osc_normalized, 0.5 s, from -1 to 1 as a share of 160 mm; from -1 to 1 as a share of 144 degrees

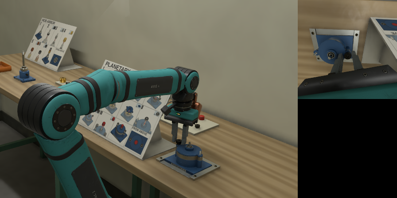R 243 -242 80, 0 0 -100, 69 72 0, 27. Base. Camera -1027 165 696, 92 -21 -33, -20 -98 5

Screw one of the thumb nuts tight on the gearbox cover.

[-0.001, 0.005, 0.002, -0.001, 0.001, 0.192, 0.51, 0.000, 0.000, 0.000]
